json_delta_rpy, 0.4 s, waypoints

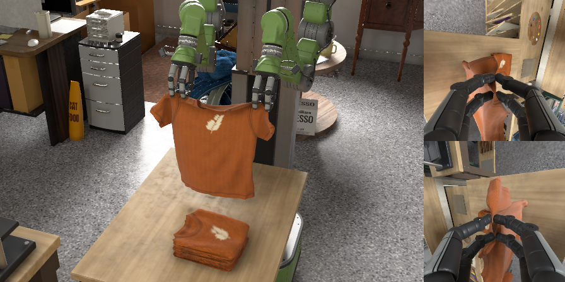R 490 -139 353, 50 0 -87, -87 0 -50, 0, tips 19 -10 144, 18 5 143, -18 8 143, -18 -6 143. L 489 126 357, 51 0 -86, 86 0 51, 0, tips 18 7 145, 18 -6 144, -18 -8 144, -18 9 144. Base. Camera 1812 428 1024, -82 -28 -50, -33 94 1

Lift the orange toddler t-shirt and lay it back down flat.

{"right": {"position": {"x": 1.6, "y": -0.1, "z": -0.2}, "rotation": {"roll": 0.0, "pitch": 0.1, "yaw": 0.0}, "thumb": {"thumb_x": 0.0, "thumb_y": 21.0, "thumb_z": -12.0}, "index": {"index_x": 0.0, "index_y": -26.5, "index_z": -16.9}, "middle": {"middle_x": 0.0, "middle_y": -28.7, "middle_z": -17.2}, "ring": {"ring_x": 0.0, "ring_y": 29.2, "ring_z": -18.6}}, "left": {"position": {"x": 0.3, "y": 0.1, "z": -0.7}, "rotation": {"roll": 0.0, "pitch": 0.2, "yaw": 0.0}, "thumb": {"thumb_x": 0.1, "thumb_y": -21.9, "thumb_z": -12.8}, "index": {"index_x": 0.0, "index_y": 29.8, "index_z": -19.9}, "middle": {"middle_x": 0.0, "middle_y": 31.0, "middle_z": -19.9}, "ring": {"ring_x": 0.0, "ring_y": -32.1, "ring_z": -20.2}}, "base": {"forward": 0.1, "left": 0.0, "turn_left": 0.0}}
